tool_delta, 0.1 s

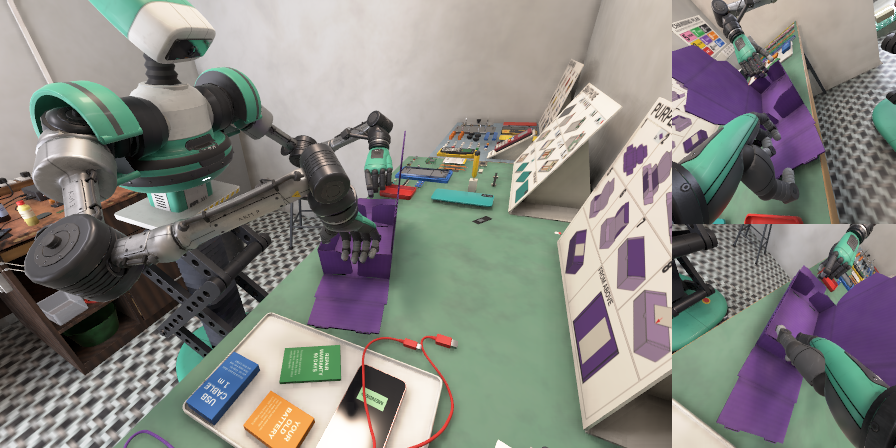R -12 341 432, -2 98 -19, 30 19 93, 0, tips 64 95 80, 23 80 106, 5 84 111, -13 78 106, -32 68 91. L 77 362 796, -3 99 -14, 18 14 97, 29, tips 16 -16 107, 16 -78 108, 6 -43 74, -10 -40 66, -21 -39 59. Base. Camera 395, -4 49 87, 100 8 0

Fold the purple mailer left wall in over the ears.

R502500517506503499500t499501500i503502502m500501499r498502501l500500500 L495494535495498500501t500501501m500500500r500500499l500500500 B500500500
